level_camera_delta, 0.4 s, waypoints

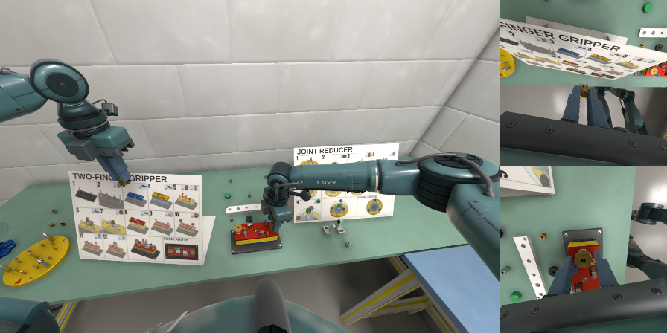R 79 497 327, 0 100 0, 26 0 -97, 34. L -316 268 306, 0 100 0, 100 0 -9, 12. Base. Head 5 38. Camera 596, 0 62 79, 100 0 0

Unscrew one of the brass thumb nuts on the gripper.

R500500500500612500500 L500500500500500500488 B500500500
